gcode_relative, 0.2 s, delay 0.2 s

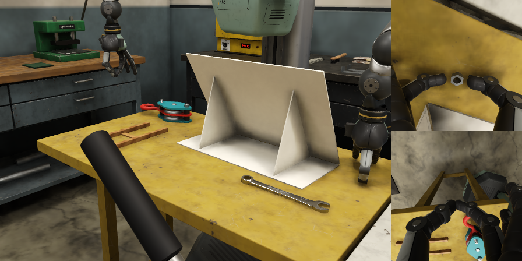R 461 -297 1004, -1 0 -100, -94 -33 1, 0, tips 0 -8 144, 23 78 145, 0 3 146, -23 77 145. L 109 580 861, -2 -1 -100, 79 61 -2, 28, tips 0 23 129, 23 -98 133, 0 -22 131, -23 -103 129. Base. Camera 864 1139 1263, -44 -84 -32, -89 46 0

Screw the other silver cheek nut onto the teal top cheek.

T1 G91 G1 X0.0 Y0.0 Z0.0 A0.0 B0.0 C0.0 S0.2
T2 G91 G1 X0.0 Y0.0 Z0.0 A0.0 B0.0 C0.0 S17.5
T2 M100 (thumb) 0.0 -2.1 0.6
T2 M100 (middle) 0.0 2.4 -0.1
